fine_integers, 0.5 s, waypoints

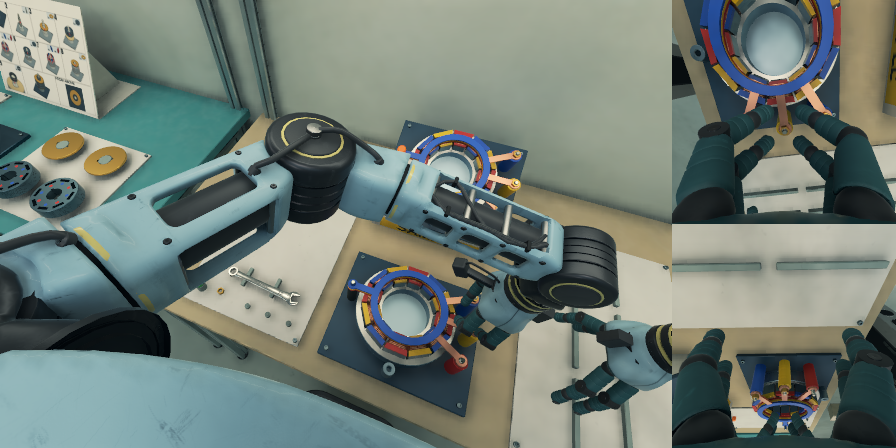R 351 -291 987, 0 26 -97, -100 1 0, 112, tips 19 -66 132, 19 66 131, -19 66 131, -19 -66 131. L 354 -128 1008, 2 13 -99, 99 -15 0, 20, tips 19 18 131, 19 -18 131, -19 -18 131, -19 18 131. Base. Camera 119 23 1530, 51 21 -83, 38 -93 0
35098,-29070,98683,-20723,20941,2722,11170,1890,-6638,13152,1857,6568,13144,-1857,6571,13143,-1857,-6595,13109,35428,-12825,100834,-23086,-19933,-1550,1995,1879,1847,13129,1857,-1768,13089,-1857,-1809,13101,-1857,1785,13100,0,0,0

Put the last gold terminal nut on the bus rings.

35100,-29067,98686,-20726,20945,2713,11170,1897,-6632,13156,1857,6559,13151,-1857,6561,13150,-1857,-6655,13116,33561,-8930,103238,-14511,-25115,-1945,2001,1880,1852,13127,1857,-1776,13084,-1857,-1798,13106,-1857,1823,13072,19,13,1
